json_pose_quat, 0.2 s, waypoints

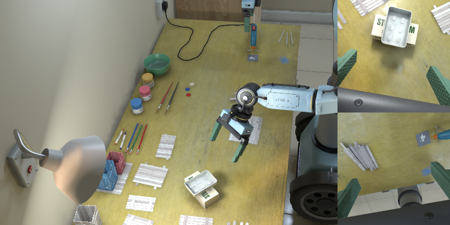R 421 14 277, 0 0 -100, 0 -100 0, 110. L 423 627 170, 34 37 -87, 73 -68 0, 110. Camera 240 1619 1312, 25 -68 -69, -96 -25 -10
{"right": {"position": [0.421, 0.014, 0.277], "rotation": [0.000, 1.000, 0.000, 0.000], "gripper": 0.110}, "left": {"position": [0.423, 0.627, 0.170], "rotation": [0.104, -0.886, -0.386, -0.235], "gripper": 0.110}}

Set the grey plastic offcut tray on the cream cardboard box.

{"done": true}
